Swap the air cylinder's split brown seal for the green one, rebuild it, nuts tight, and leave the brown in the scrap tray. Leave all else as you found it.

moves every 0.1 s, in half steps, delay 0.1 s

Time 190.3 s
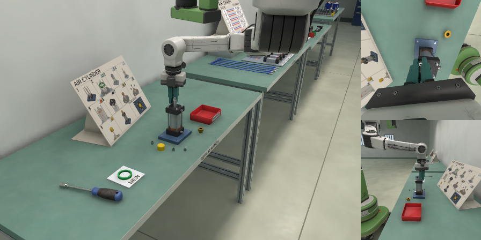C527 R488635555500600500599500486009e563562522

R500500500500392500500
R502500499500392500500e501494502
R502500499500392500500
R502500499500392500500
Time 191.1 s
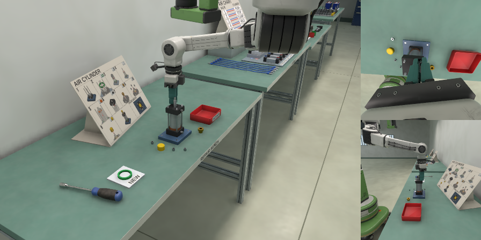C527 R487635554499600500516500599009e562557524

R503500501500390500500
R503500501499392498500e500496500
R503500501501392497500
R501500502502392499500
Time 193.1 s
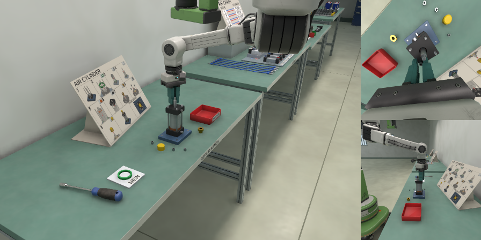C527 R488635554500600500412500453014e562553525

R500500500500606500500
R500500500500612500500
R500500500500612500500
R500498500500612500500e501510497
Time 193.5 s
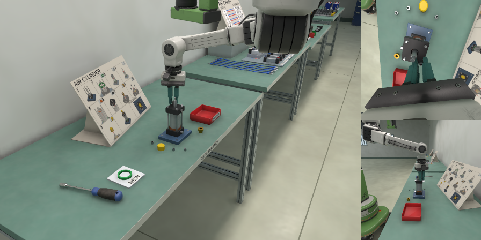C527 R488635554500600500402500519014e562553525

R500498500500612500500
R500500500500612500500
R500500500500612500500
R500500500500612500500
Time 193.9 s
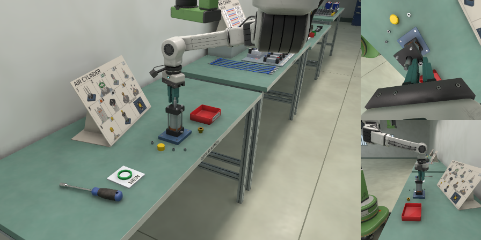C527 R488635555500600500446500584014e562555524

R500498500500612500500
R502500499500612500500e503514496
R502500499500612500500
R500500500500612500500
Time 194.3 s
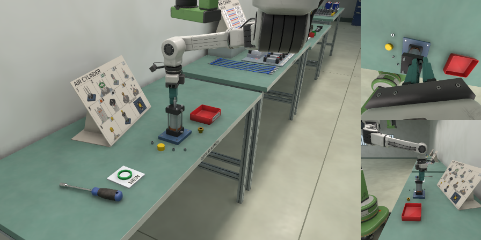C527 R488635554500600500523500597014e562557524

R500498500500612500500
R500500500502612499500
R500498500502612499500
R499498498500612500500
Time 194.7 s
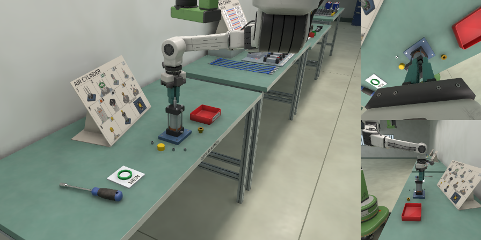C527 R488635555500600500586500551014e562559523

R500500500500612500500e502518495
R500500500500612500500
R499500498500610500500
R500498500500610500500
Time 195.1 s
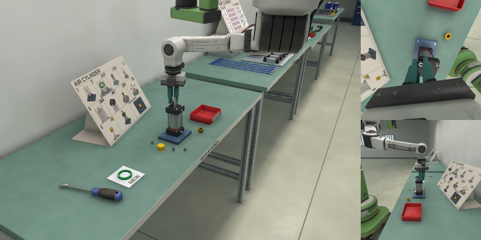C527 R488635555500600500596500473014e562562522

R502500499500612500500
R500500500500612500486
R500498500500612500500
R500498500500604500500
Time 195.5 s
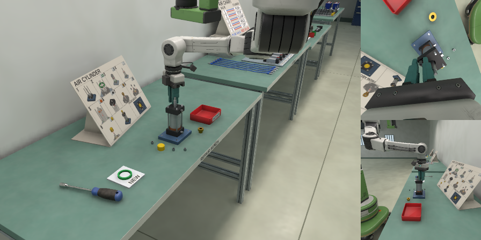C527 R488635555500600500547500412014e563564522

R500500500500568500500
R498500501
hold
hold
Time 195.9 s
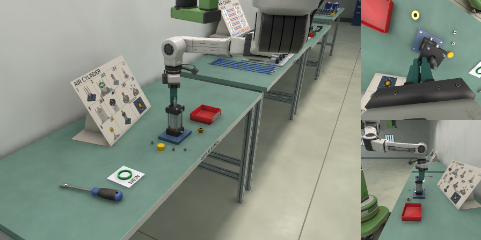C527 R488635554500600499509499400009e563566521

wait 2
R498500501501454502500
R498500501501410502500
R498500501500388500500e499490503
R500500500502388499500
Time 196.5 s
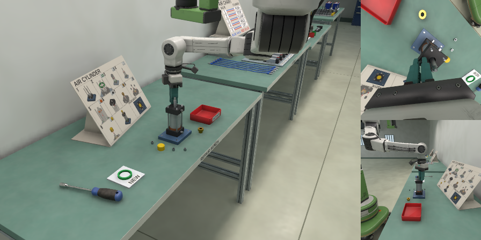C527 R488635554500600499547500412009e563564522

R500500500500388500500
R500500500500388500500
R500500500500388500500
R499500498500388500500
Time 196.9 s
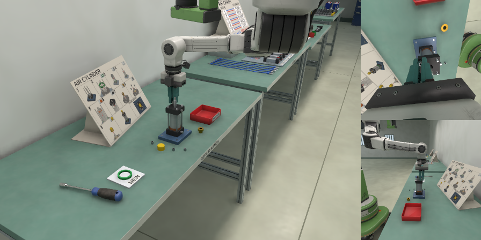C527 R488635555500600500593500464009e562562522

R500500500500388500500
R500500500500388500500
R502500499500388500500
R502500499500388500500
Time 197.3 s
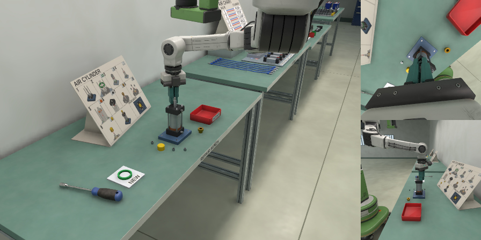C527 R488635555500600500591500542009e562559523

R502500499500388500500
R502500499500388500500e501494502
R502500499500388500500
R502500499500388500500
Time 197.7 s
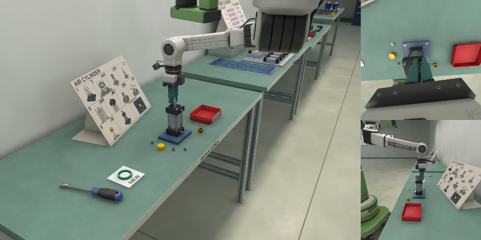C527 R487635554500600500532500595009e562557524

R503500501500388500500
R503500501502388499500
R503500501502390499500
R503500501502390499500e498498501
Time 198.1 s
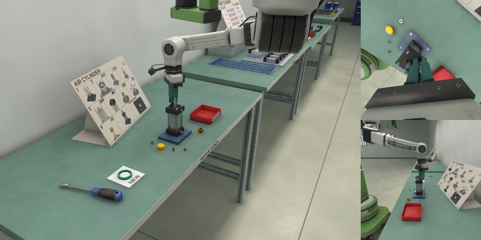C527 R487634554500600500445500584009e562554524

R501500502502388499500
R501500502500388500500
R501500502500388500500
R501500502502388499500
